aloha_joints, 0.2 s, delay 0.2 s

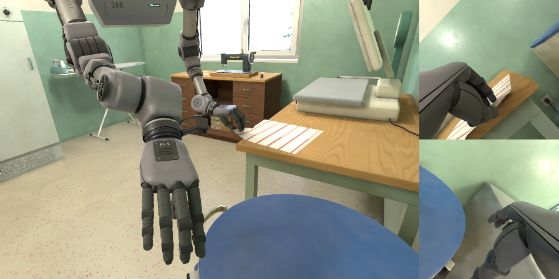R joints 41 -7 46 153 40 -160, 732 -115 873, 22 -13 -97, 97 -11 23, 96, tips 15 -12 123, 26 105 124, 5 106 125, -16 106 122, -40 102 103. L joints -48 10 89 -129 -43 148, 207 324 783, 54 35 -76, -72 -28 -64, 6, tips 15 -36 124, 21 -58 125, 5 -55 125, -11 -55 122, -31 -59 109. Torso joints 521. Base. Camera 1012 -196 1136, -83 40 -38, 44 90 -4
[-0.833, 0.167, 1.545, -2.256, -0.743, 2.583, 0.06, 0.015, -0.036, 0.124, 0.021, -0.058, 0.125, 0.005, -0.055, 0.125, -0.011, -0.055, 0.122, -0.031, -0.059, 0.109, 0.718, -0.124, 0.804, 2.674, 0.701, -2.785, 1.00, 0.015, -0.012, 0.123, 0.026, 0.105, 0.124, 0.005, 0.106, 0.125, -0.016, 0.106, 0.122, -0.040, 0.102, 0.103, 0.521, 0.000, 0.000, 0.000]

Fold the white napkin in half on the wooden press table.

[-0.832, 0.164, 1.539, -2.263, -0.746, 2.589, 0.00, 0.015, -0.042, 0.124, 0.021, -0.050, 0.125, 0.005, -0.047, 0.125, -0.011, -0.048, 0.122, -0.029, -0.052, 0.109, 0.718, -0.124, 0.804, 2.674, 0.701, -2.785, 1.00, 0.015, -0.012, 0.123, 0.026, 0.105, 0.124, 0.005, 0.106, 0.125, -0.016, 0.106, 0.122, -0.040, 0.102, 0.103, 0.521, 0.000, 0.000, 0.000]
